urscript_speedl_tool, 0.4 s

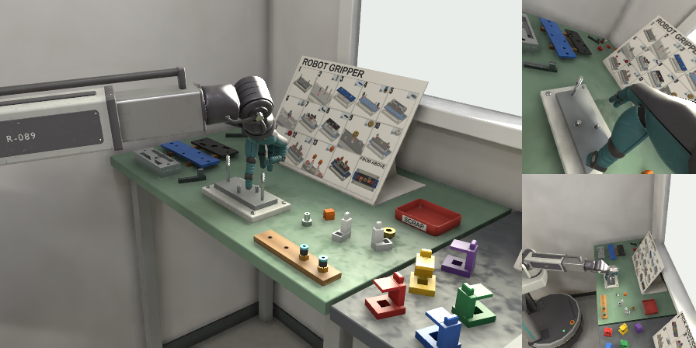R -6 456 1118, -7 100 3, 34 0 94, 93, tips 15 -9 122, 23 103 119, 6 103 123, -8 31 78, -18 32 70. Base. Camera 529, 0 38 93, 100 0 0

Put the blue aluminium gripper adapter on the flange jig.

speedl(in_tool([0.032, 0.019, -0.071, 0.01, -0.01, 0.08]), a=5)
rq_move(41)
set_thumb([0.000, 0.024, 0.000])
set_index([0.001, -0.026, 0.007])
set_middle([0.000, -0.032, 0.000])
set_ring([0.000, 0.000, 0.000])
set_little([0.000, 0.000, 0.000])
set_base([0.000, 0.000, 0.000])
